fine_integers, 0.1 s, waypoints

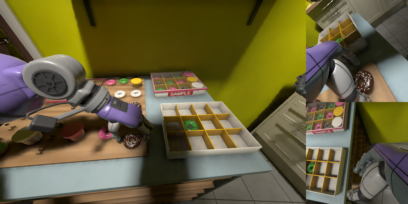R 411 -440 181, -41 68 -61, 81 -3 -59, 39, tips 15 20 124, 21 74 125, 4 74 125, -12 75 122. L 391 48 43, 0 1 -100, -1 100 1, 68, tips 15 -6 125, 24 -89 125, 7 -88 125, -10 -41 66. Base. Camera 221 -6 323, 76 -5 -65, -7 -100 0
41132,-44014,18111,-17834,-13356,-1064,3929,1473,1972,12442,2057,7377,12515,425,7425,12506,-1221,7538,12163,39074,4757,4253,175,-31410,-86,6760,1488,-598,12484,2355,-8889,12528,664,-8826,12534,-1002,-4057,6585,0,0,0

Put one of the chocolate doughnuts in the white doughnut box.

41103,-43941,18199,-17910,-13409,-1052,3925,1488,1968,12453,2054,7396,12518,426,7411,12528,-1225,7628,12158,39075,4825,3494,32,-31329,46,6754,1497,-556,12483,2350,-8804,12559,661,-8807,12535,-1001,-4054,6565,25,-26,3
